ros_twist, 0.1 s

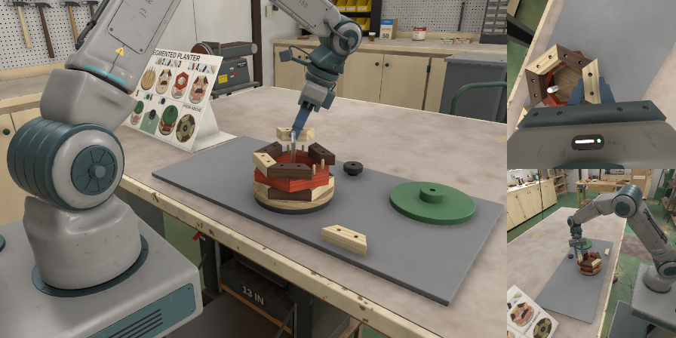R 554 52 141, -25 30 -92, 78 63 0, 27. Base. Camera -54 -531 426, 58 70 -41, 76 -65 -4

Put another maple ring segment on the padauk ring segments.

twist: {linear: {x: -0.002, y: -0.014, z: -0.010}, angular: {x: 0.00, y: 0.00, z: 0.00}}
gripper: {position: 0.018}
cmd_vel: {linear: {x: 0.000, y: 0.000}, angular: {z: 0.00}}
